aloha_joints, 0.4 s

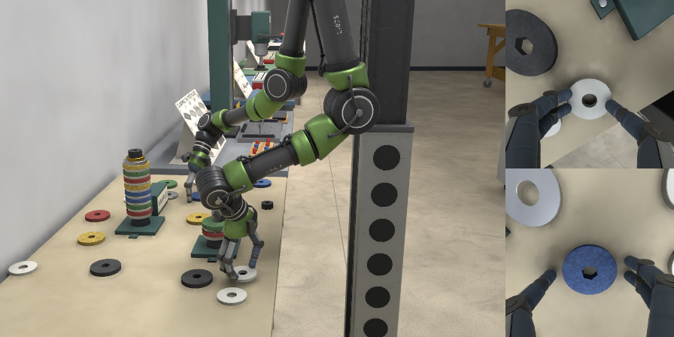R joints 32 3 64 42 -74 74, 422 -350 16, 0 0 -100, -50 -86 1, 96, tips 0 -57 146, 12 56 146, -12 56 146. L joints 13 -22 90 23 -103 33, 217 204 30, -3 -3 -100, -67 -74 4, 46, tips 0 31 145, 12 -33 147, -12 -33 147. Torso joints 836. Base. Camera 82 1358 631, 9 -95 -29, -100 -9 -1
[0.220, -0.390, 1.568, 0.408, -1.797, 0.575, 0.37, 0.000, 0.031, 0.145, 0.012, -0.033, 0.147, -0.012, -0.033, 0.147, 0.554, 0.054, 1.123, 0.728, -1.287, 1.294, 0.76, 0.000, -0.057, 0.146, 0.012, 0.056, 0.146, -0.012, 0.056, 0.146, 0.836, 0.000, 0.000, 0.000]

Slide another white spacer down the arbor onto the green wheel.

[0.210, -0.404, 1.597, 0.407, -1.794, 0.588, 0.25, 0.000, 0.019, 0.143, 0.012, -0.023, 0.145, -0.012, -0.024, 0.145, 0.556, 0.057, 1.117, 0.732, -1.287, 1.290, 0.75, 0.000, -0.056, 0.146, 0.012, 0.054, 0.147, -0.012, 0.056, 0.146, 0.836, 0.000, 0.000, 0.000]
